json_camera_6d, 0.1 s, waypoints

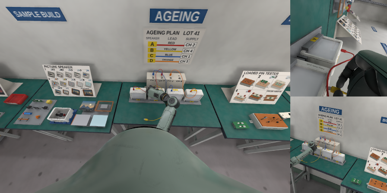R 65 -68 851, -1 -52 86, -100 -7 -6, 0, tips 22 40 129, 25 66 132, 8 53 81, -13 50 72. Base. Camera 1575, 0 -58 -81
{"arm": {"position": [0.065, -0.068, 0.851], "rotation": [-0.087, 0.854, 0.512, -0.996, -0.067, -0.056], "gripper": 0.000, "thumb": [0.022, 0.040, 0.129], "index": [0.025, 0.066, 0.132], "middle": [0.008, 0.053, 0.081], "ring": [-0.013, 0.050, 0.072]}, "base": [0.000, 0.000, 0.000]}

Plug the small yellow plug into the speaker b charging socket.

{"arm": {"position": [0.065, -0.065, 0.852], "rotation": [-0.090, 0.852, 0.515, -0.996, -0.070, -0.059], "gripper": 0.000, "thumb": [0.023, 0.043, 0.127], "index": [0.025, 0.064, 0.130], "middle": [0.008, 0.053, 0.080], "ring": [-0.013, 0.050, 0.072]}, "base": [0.000, 0.000, 0.000]}
